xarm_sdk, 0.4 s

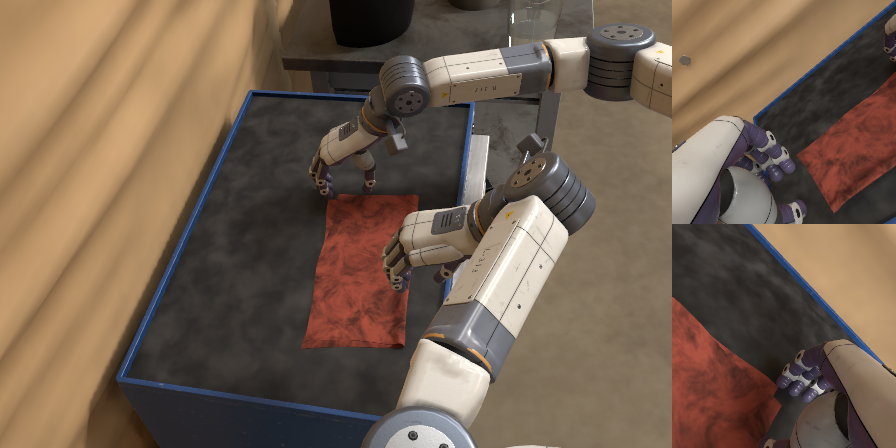R 708 -249 986, 0 0 -100, 93 37 0, 50, tips 15 14 124, 21 79 126, 4 79 125, -13 80 122, -27 82 110. L 496 -13 1127, 16 2 -99, -98 -13 -16, 27, tips 15 -26 125, 21 -67 125, 4 -67 125, -13 -68 122, -27 -69 109. Base. Camera 325 513 1844, 32 -59 -74, -92 -37 -10
right.set_servo_cartesian([707.9, -248.8, 985.9, 179.8, 0.0, 111.7])
right.set_gripper_position(443)
right.move_thumb(14.7, 14.1, 124.5)
right.move_index(20.9, 79.1, 125.6)
right.move_middle(4.2, 79.1, 125.1)
right.move_ring(-12.8, 79.6, 121.7)
right.move_little(-27.3, 82.0, 109.6)
left.set_servo_cartesian([496.3, -13.0, 1127.4, -170.6, -0.1, -82.6])
left.set_gripper_position(235)
left.move_thumb(15.2, -25.7, 124.8)
left.move_index(21.2, -67.4, 125.4)
left.move_middle(4.3, -67.2, 125.2)
left.move_ring(-12.8, -67.8, 121.9)
left.move_little(-27.4, -69.4, 108.7)
base.move(0.0, 0.0, 0.0)

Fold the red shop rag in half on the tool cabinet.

right.set_servo_cartesian([707.8, -247.8, 975.0, 179.8, 0.0, 111.2])
right.set_gripper_position(440)
right.move_thumb(14.8, 14.1, 124.5)
right.move_index(20.8, 78.9, 125.5)
right.move_middle(4.2, 79.2, 125.1)
right.move_ring(-12.8, 79.7, 121.7)
right.move_little(-27.3, 82.1, 109.5)
left.set_servo_cartesian([496.4, -13.1, 1127.4, -170.6, -0.1, -82.6])
left.move_thumb(15.2, -25.8, 124.8)
left.move_ring(-12.7, -67.4, 122.1)
left.move_little(-27.3, -69.4, 108.7)
base.move(-0.1, 0.0, 0.0)
